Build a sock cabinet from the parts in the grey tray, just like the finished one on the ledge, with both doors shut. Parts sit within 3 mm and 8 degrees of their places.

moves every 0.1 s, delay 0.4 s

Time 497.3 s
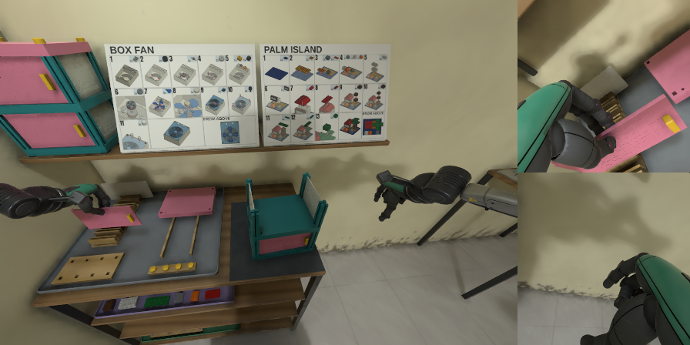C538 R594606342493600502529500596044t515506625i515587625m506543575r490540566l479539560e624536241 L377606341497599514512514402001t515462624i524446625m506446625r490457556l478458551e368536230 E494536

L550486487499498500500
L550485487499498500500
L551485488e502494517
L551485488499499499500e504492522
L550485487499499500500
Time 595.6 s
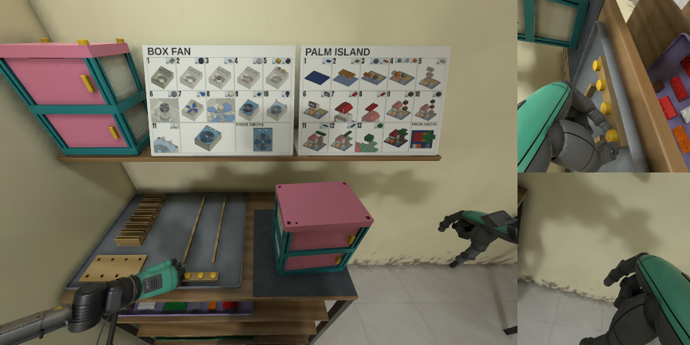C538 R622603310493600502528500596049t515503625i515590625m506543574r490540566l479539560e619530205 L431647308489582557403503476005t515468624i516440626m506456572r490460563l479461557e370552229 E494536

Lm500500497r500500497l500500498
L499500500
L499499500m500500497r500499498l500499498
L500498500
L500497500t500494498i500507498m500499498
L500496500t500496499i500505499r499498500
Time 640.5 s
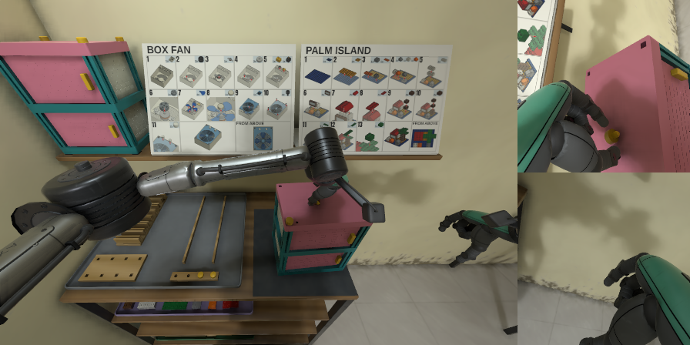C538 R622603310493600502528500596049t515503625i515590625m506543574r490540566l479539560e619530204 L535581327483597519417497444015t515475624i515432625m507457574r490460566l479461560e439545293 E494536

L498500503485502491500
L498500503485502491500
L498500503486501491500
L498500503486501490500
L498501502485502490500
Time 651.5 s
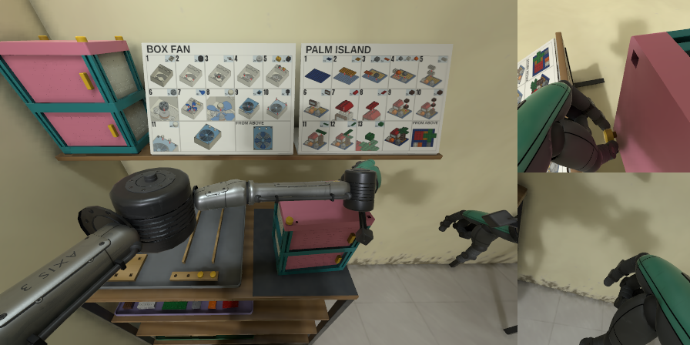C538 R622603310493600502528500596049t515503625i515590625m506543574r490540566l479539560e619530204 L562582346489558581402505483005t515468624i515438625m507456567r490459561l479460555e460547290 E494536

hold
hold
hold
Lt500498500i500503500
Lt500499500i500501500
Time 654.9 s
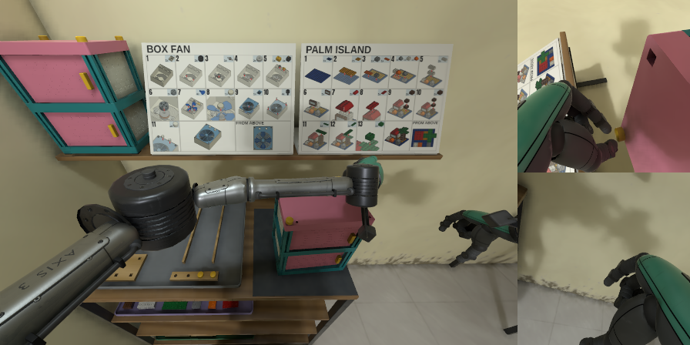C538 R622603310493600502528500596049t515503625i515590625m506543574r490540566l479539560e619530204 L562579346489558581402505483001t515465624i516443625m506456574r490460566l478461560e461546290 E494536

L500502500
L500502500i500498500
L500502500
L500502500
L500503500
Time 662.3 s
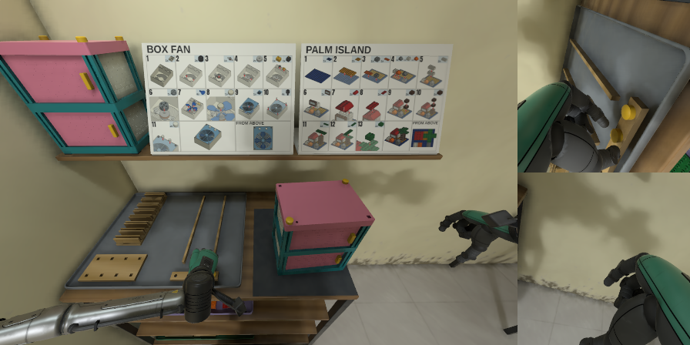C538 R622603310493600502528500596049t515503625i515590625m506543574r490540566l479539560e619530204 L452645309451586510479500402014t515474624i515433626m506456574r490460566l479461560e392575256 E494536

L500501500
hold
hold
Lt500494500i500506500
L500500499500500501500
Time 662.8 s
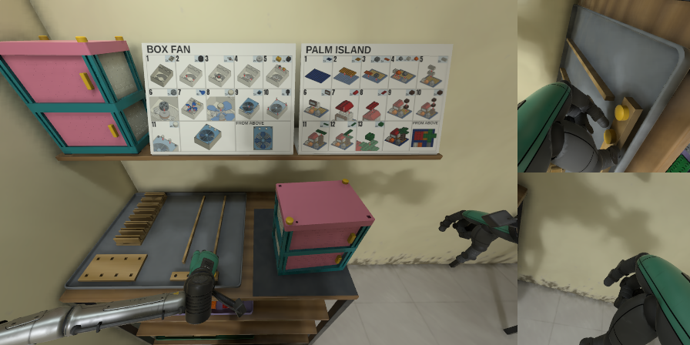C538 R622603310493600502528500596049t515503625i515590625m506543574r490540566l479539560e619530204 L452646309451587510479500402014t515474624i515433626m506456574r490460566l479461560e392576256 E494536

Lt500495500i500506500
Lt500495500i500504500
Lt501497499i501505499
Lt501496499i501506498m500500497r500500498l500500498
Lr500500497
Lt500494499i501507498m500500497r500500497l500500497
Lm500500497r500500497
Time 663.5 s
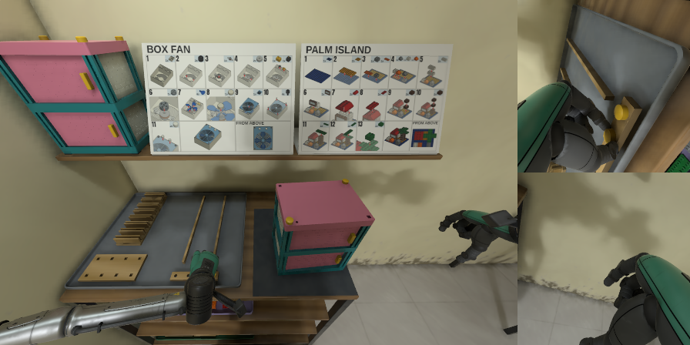C538 R622603310493600502528500596049t515503625i515590625m506543574r490540566l479539560e619530204 L452646309451586510479500402006t515468625i515438626m506456574r490460566l479461560e392576256 E494536

hold
Lm500500498r500499498l500499498
hold
hold
L499499500
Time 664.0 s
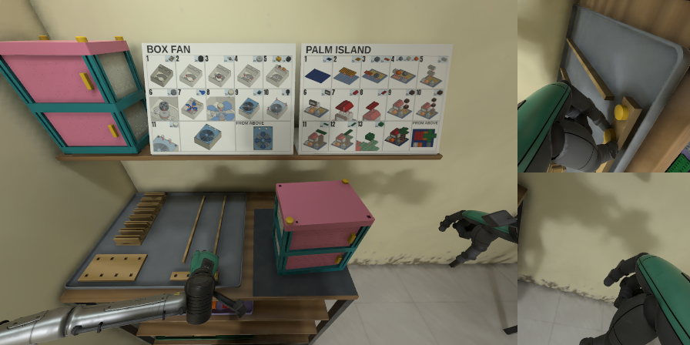C538 R622603310493600502528500596049t515503625i515590625m506543574r490540566l479539560e619530204 L452646309451586510479500402005t515468625i515439626m506456569r490459561l479460555e392576256 E494536

L499498500
L500497500e499497503
L500497500
L500497500
L500497500
L500497500
hold
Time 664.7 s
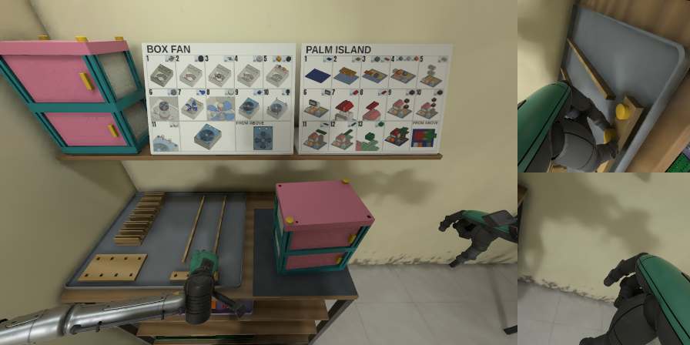C538 R622603310493600502528500596049t515503625i515590625m506543574r490540566l479539560e619530204 L452645309451586511479500402005t515468625i516439626m506456569r490459561l479460555e392575256 E494536

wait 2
L500499500
L500498500
L500495500t502494498m500500499
L500493500
L500491501
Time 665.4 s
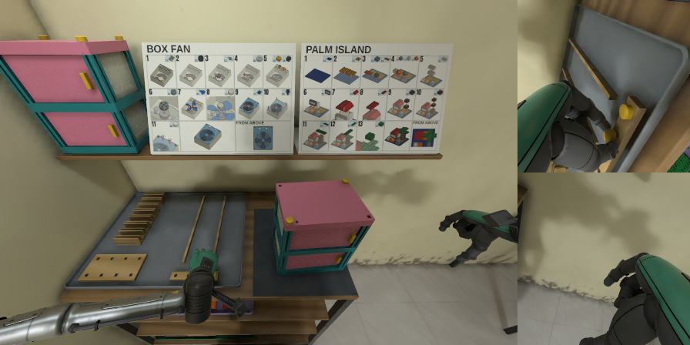C538 R622603310493600502528500596049t515503625i515590625m506543574r490540566l479539560e619530204 L452644308451586510479500402005t515468625i516439626m506456569r490459561l479460555e392575256 E494536

L500490501
L501486503500503500500
L502481504500507500500
L503475507500510500500
L504471508500513500500
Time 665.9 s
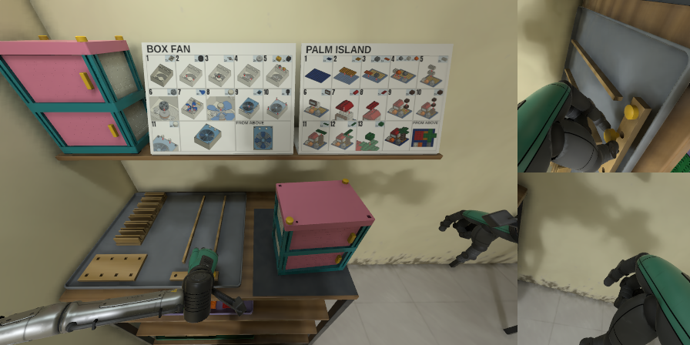C538 R622603310493600502528500596049t515503625i515590625m506543574r490540566l479539560e619530204 L452641309451586510479500402005t516468624i516439626m506456568r490459561l479460555e391574256 E494536

L505468510500515500500e487478501
L506467510500516500500e487477501
L507467510500516500500e489478500
L509468509499516499500e490481500
L512467509500516499500e493482503
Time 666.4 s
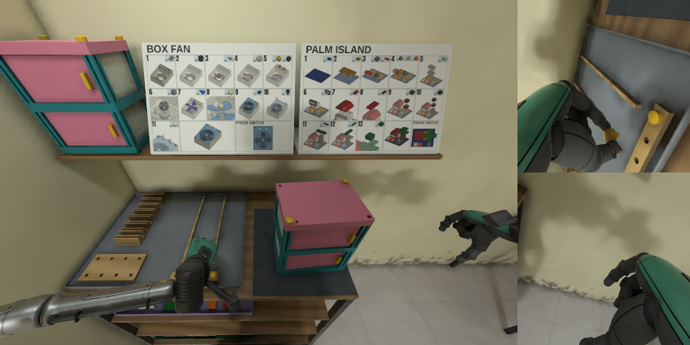C538 R622603310493600502528500596049t515503625i515590625m506543574r490540566l479539560e619530204 L453630312453586518464500407005t516468624i516439626m506456568r490459561l479460555e386567257 E494536

L517468507500515500500e497485506
L522467506500514500500
L525467505500514500500
L525469504499514500500
L525468504500514500500t500494499
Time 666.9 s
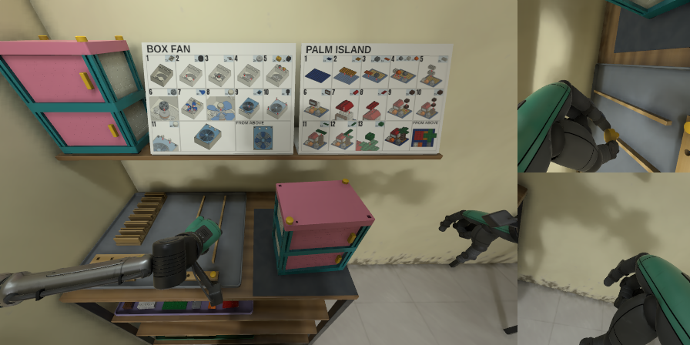C538 R623602310493600502528500596049t515503625i515590625m506543574r490540566l479539560e619530204 L460611317461586532437500423005t516468624i516439626m506456568r490459561l479460555e382557258 E494536

L525468504500513499500
L525468504500513499500
L525468505500514500500
L526469505500514500500e511484517
L526470505499513500500
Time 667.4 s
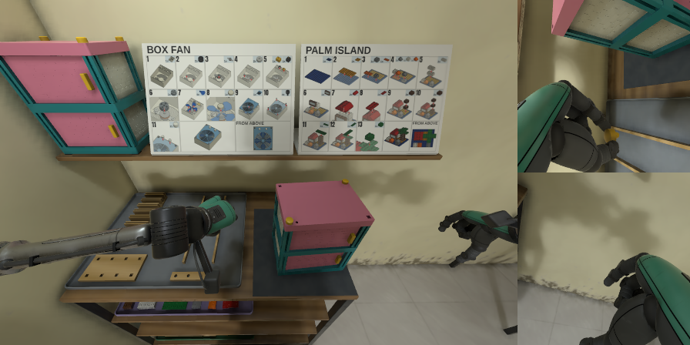C538 R622603310493600502528500596049t515503625i515590625m506543574r490540566l479539560e619530204 L471597320469586540421499439005t516468625i516439626m506456568r490459561l479460555e385552265 E494536

L524471504500512499500
L515482502500508499500
L506493501
L500499500
hold
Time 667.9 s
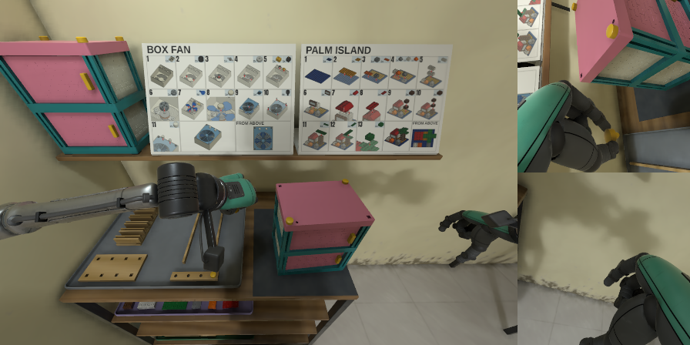C538 R622603310493600502528500596049t515503625i515590625m506543574r490540566l479539560e619530204 L485581322479587545409499459005t515468625i516439626m506456568r490459561l479460555e391544274 E494536

L501499500
L512494500500502500500
L524489500500505500500
L532490499
L534495498500502500500
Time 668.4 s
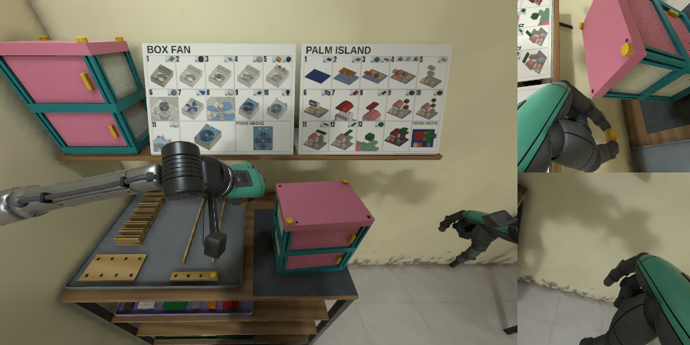C538 R623603310493600502528500596049t515503625i515590625m506543574r490540566l479539560e619530204 L488577323482587546407500464005t515468625i516439626m506456568r490459561l479460555e392544274 E494536

L535498497
L535499496e532496519
L535500496
L535500496
L536500496
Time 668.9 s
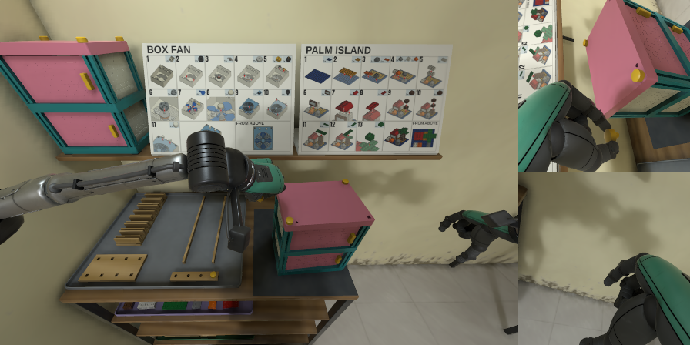C538 R622603310493600502528500596049t515503625i515590625m506543574r490540566l479539560e619530204 L501574322484587547405500468005t515468625i516439626m506456568r490459561l479460555e404543284 E494536

L536500496
L535500496
L535500497
L535499496
L535499496
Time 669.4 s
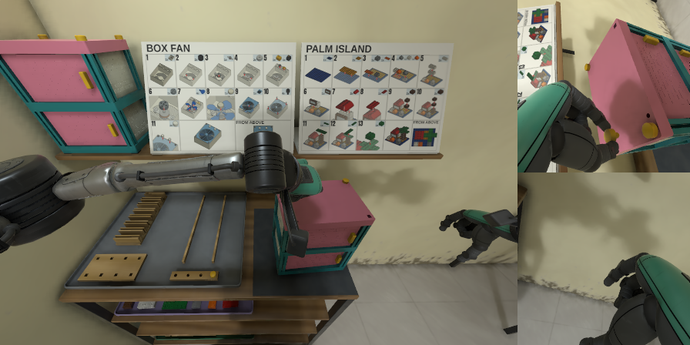C538 R623602310493600502528500596049t515503625i515590625m506543574r490540566l479539560e619530204 L522574320484587547405500468005t515468625i516439626m506456568r490459561l479460555e422541291 E494536

L535499496e533490502
L535500496e532479501
L534499496e531472500
L533501496t500492498e531479498
L531501497i501507498m500500499r500499499l500500499
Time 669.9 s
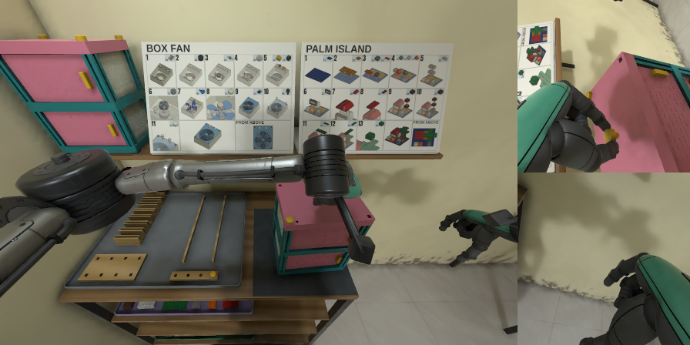C538 R622603310493600502528500596049t515503625i515590625m506543574r490540566l479539560e619530204 L538574318484587547405499468005t515468625i516439626m506456568r490459561l479460555e441540294 E494536

L529500497t500491497i501508498m500500498r500499498
L525503497l500499498
L522505498m500500498r499499498
L516506499t501494498i501507498
L510506499t501495499i501506499m500500501r500500501l500501501
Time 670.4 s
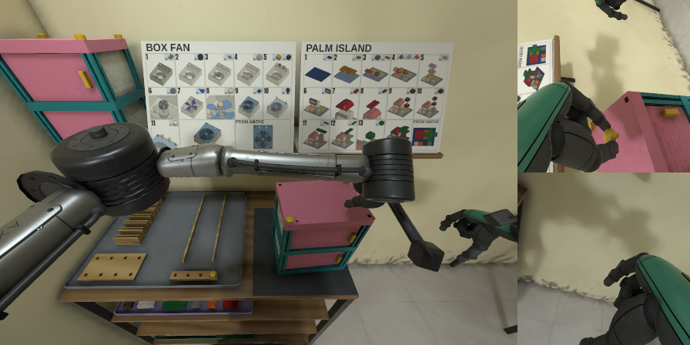C538 R622602310493600502528500596049t515503625i515590625m506543574r490540566l479539560e618530204 L555574316484587547405499468005t515468625i516439626m506456568r490458560l479460554e457531292 E494536

L505505500
L503503500r500501502
L501502500m500500501
hold
hold
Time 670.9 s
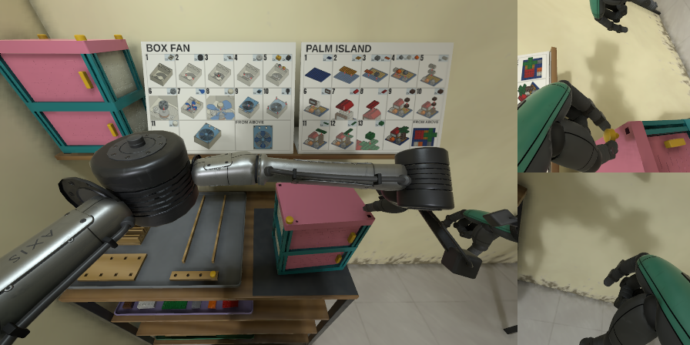C538 R622602310493600502528500596049t515503625i515590625m506543574r490540566l479539560e619530204 L564577315484587547405500468005t515468624i516439626m507456567r490458559l478460554e464533290 E494536

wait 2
L499501499501500499500
L498502498502500498500
L498502497502500498500
L499503498501500498500
L500503499
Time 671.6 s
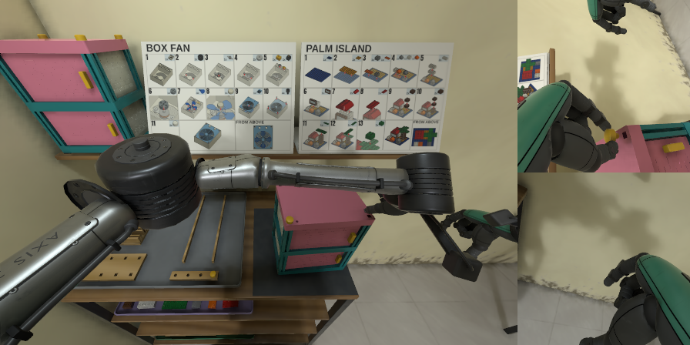C538 R622602310493600502528500596049t515503625i515590625m506543574r490540566l479539560e619530204 L565577315485587548405501468005t515468624i516439626m507456567r490459560l478460554e464534290 E494536

L500503500
hold
hold
hold
hold
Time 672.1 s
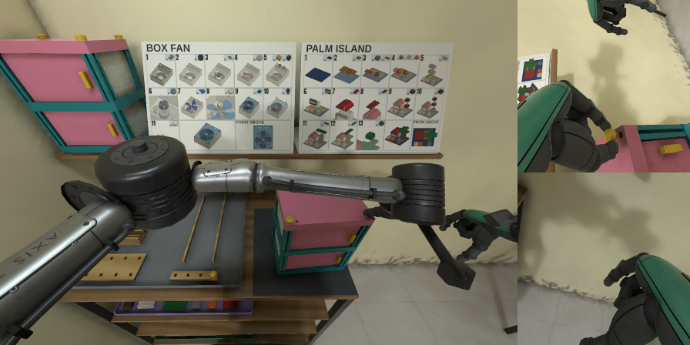C538 R622602310493600502528500596049t515503625i515590625m506543574r490540566l479539560e619530204 L564579315487586549405504468005t515468624i516439626m507456567r490459560l478460554e463535291 E494536

L500500499
hold
L500501499
L500502499
L500503499
L500503500
L500503500
L500503500
L499503500
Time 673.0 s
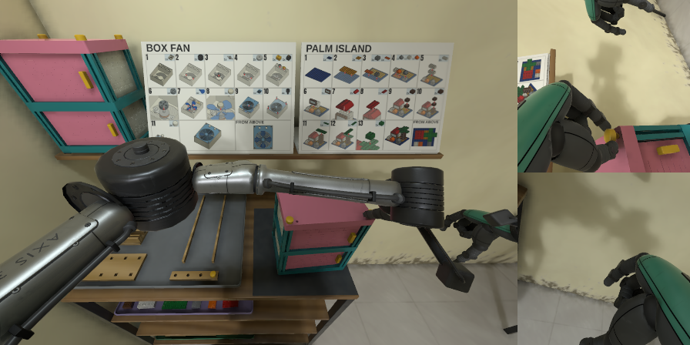C538 R622602310493600502528500596049t515503625i515590625m506543574r490540566l479539560e619530204 L565580314487586549405504468005t515468624i516439626m507456567r490459560l478460554e463535290 E494536

L499503500
L500499500
hold
Lt503495499l501500501
hold
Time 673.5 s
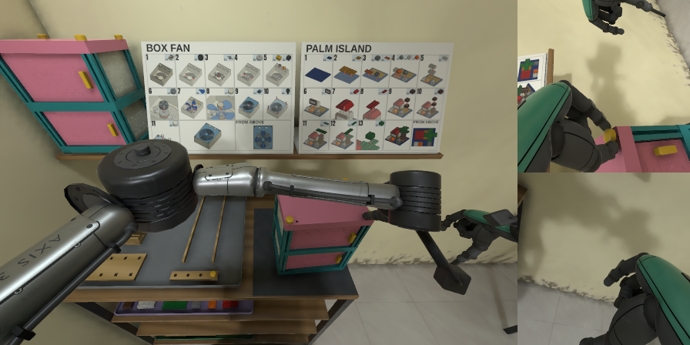C538 R622602310493600502528500596049t515503625i515590625m506543574r490540566l479539560e619530204 L565581314487586549405504468005t514467624i516439626m507456567r490459560l478460554e463536291 E494536

hold
hold
Lt500497499i500503499
Lt500499500i500501500
L499500500t500501500i500499500
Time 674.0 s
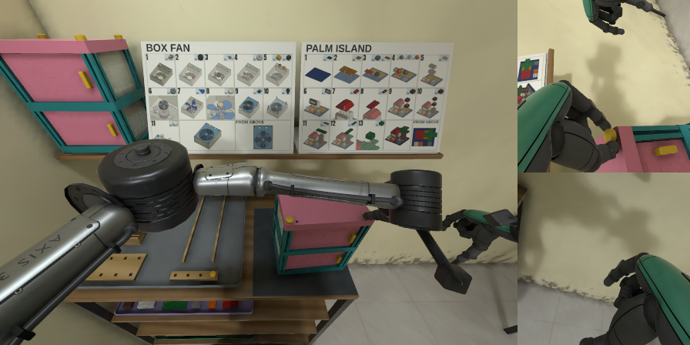C538 R622602310493600502528500596049t515503625i515590625m506543574r490540566l479539560e619530204 L565581314487586549405504468005t515468624i516439626m507456567r490459560l479460555e463536290 E494536

Lt500502500i500498500
Lt500503500i500498500
L500500500t500503500i499497500
Lt500505500i499496499m500500502r500500502l500500502
Li500497499m500501504
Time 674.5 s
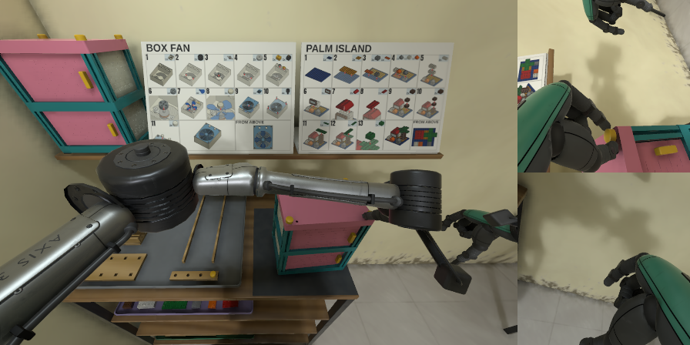C538 R622602310493600502528500596049t515503625i515590625m506543574r490540566l479539560e619530204 L564581314487586549405504468007t515469625i515437627m507456568r490459560l479460555e463536290 E494536

Lt501504500i500499499r500500502
Lm500501503r500500502l500500502
Li500501500m500500502r500500502
Lm500500502r500500502
Ll500501501
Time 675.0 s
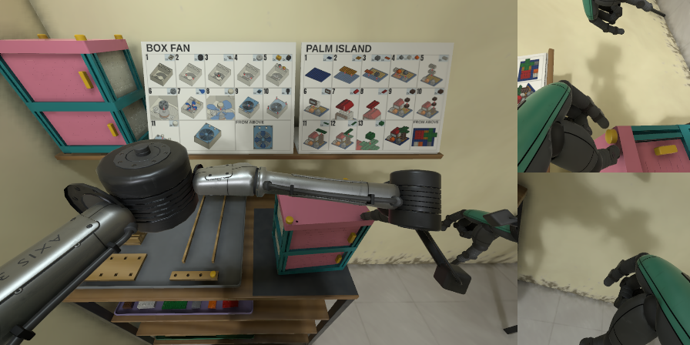C538 R622602310493600502528500596049t515503625i515590625m506543574r490540566l479539560e619530204 L565581314487586549405504468014t515474624i515434625m507457571r490459563l479460557e463536290 E494536

Lt501500500r500501501
Lm499500501r500501501
Ll500500501
hold
Lt501499500
hold
L500499500
L500497500t501499500
L500494500
L500493501t500498500
L500493501t499496500i500505500
Lt499490500
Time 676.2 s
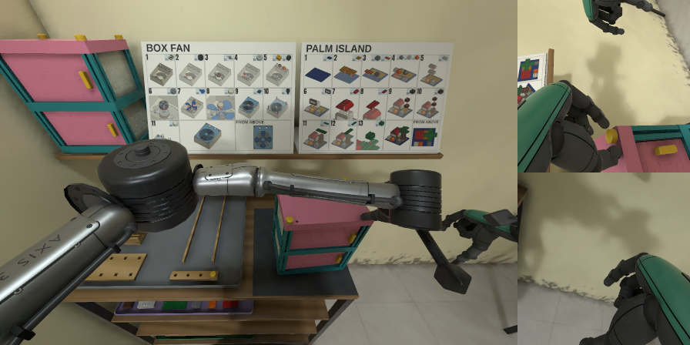C538 R622602310493600502528500596049t515503625i515590625m506543574r490540566l479539560e619530204 L565580314487586549405504468013t516474624i515434626m506457574r490460566l478461560e463536290 E494536

L500498500t499496500i500506500
Lt500496500i500505500
Li500503499
Lt501494499i501506498m500500498r500500499l501500498
Lt500497500i500501500m500499500r500500501l501500500
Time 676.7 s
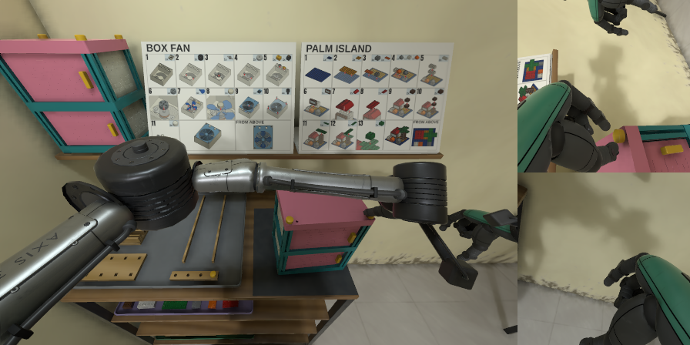C538 R622602310493600502528500596049t515503625i515590625m506543574r490540566l479539560e619530204 L565578315487586549405504468003t515467624i515439626m506457574r490460566l478461560e463535290 E494536

Lt500498499i500502500r501500500
Lt500501501i500498501m500500501r500500501l500500501
L500500500
L500501500
L500502500t500499500
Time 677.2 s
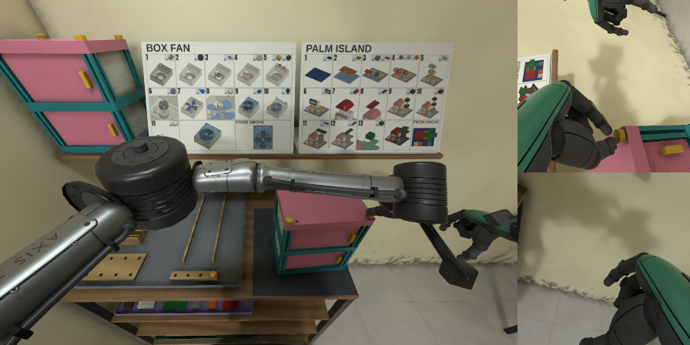C538 R622602310493600502528500596049t515503625i515590625m506543574r490540566l479539560e619530204 L565578315487586549405504468000t515463624i516444625m506456574r490460566l479461560e463535290 E494536

L500502500
L500502500
L499502500
L499502500
L499502500
L500503500
L500503500
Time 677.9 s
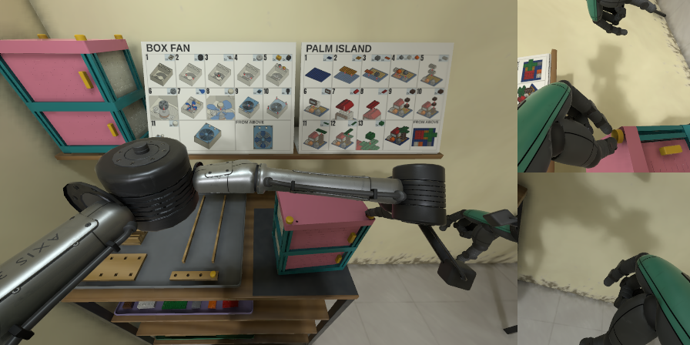C538 R622602310493600502528500596049t515503625i515590625m506543574r490540566l479539560e619530204 L565579315487586549405504468000t515463625i516443625m506456574r490460566l479461560e463535290 E494536

L500504500t501501500
Li499500500
L500500500
Lt502501500
L500500501i500501500
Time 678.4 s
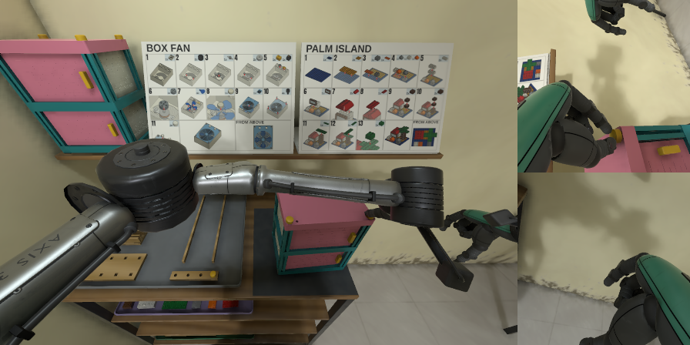C538 R623602310493600502528500596049t515503625i515590625m506543574r490540566l479539560e619530204 L565580315487586549405504468000t514463624i516443626m506456574r490460566l479461560e463536291 E494536

hold
Lt502500500
hold
hold
L499498500
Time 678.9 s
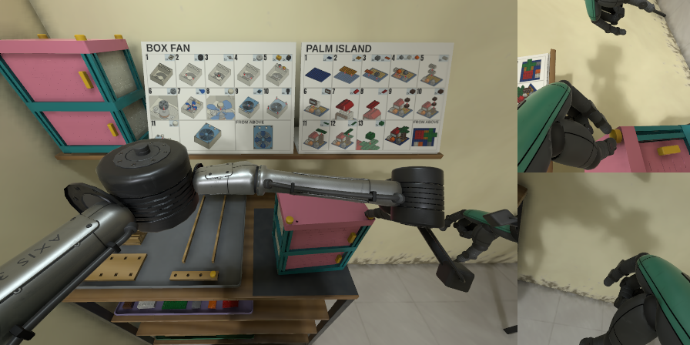C538 R622602310493600502528500596049t515503625i515590625m506543574r490540566l479539560e619530204 L565580315487586549405504468000t515464624i516443626m506457574r490460566l479461560e463536290 E494536

L499496500
L499493501
L499491500t500502500i500497499
L494490500t499508500i499491500
L488491501t499510500i499489500
L480491503500499501500
L474491502
